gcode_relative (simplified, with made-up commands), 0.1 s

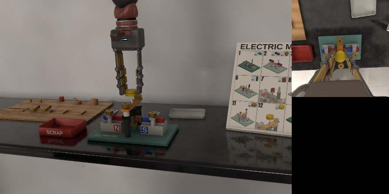R 438 -483 157, 1 0 -100, -28 -96 0, 38. Camera -516 -565 376, 97 4 -26, 3 -100 -5

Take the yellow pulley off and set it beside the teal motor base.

G91 G1 X1.3 Y-13.7 Z-0.2 A0.0 B0.0 C0.0 S31.6
